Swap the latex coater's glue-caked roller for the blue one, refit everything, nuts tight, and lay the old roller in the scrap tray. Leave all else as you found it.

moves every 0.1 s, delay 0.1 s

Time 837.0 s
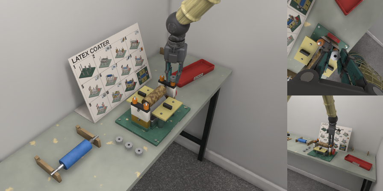C539 R528653468500600501595500469024e592507416

R500501499499444500500
R500501499498444500500
R500501499499444499500e535519541
R500501499499444499500
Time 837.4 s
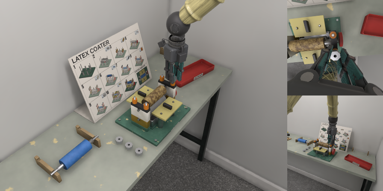C539 R528652468500600501581500559024e607511431

R500501499499444500500
R500501499499444500500
R500502499499444500500e530529537
R500502499499444500500
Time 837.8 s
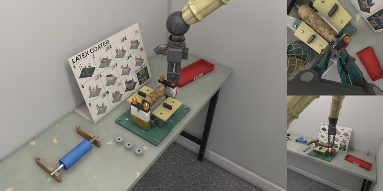C539 R528652468500600501510499599024e620519446

R500502499499444500500e526533533
R500502499499444499500
R500502499499444499500e520533528
R500502499499443500500
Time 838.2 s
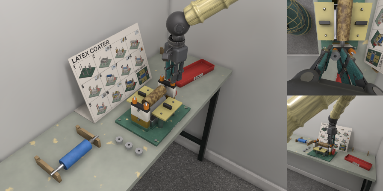C539 R528652468500600501433499574024e631532459

R500502499499444500500
R500502499499445499500e512529520
R500502499499446499500
R500502499499446499500e509527516
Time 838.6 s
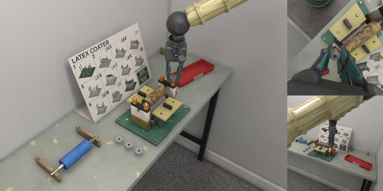C539 R528652468500600501400500500024e638544469

R500502499499446499500
R500502499499447499500
R500502499499448500500e505521510
R500502499499462500500
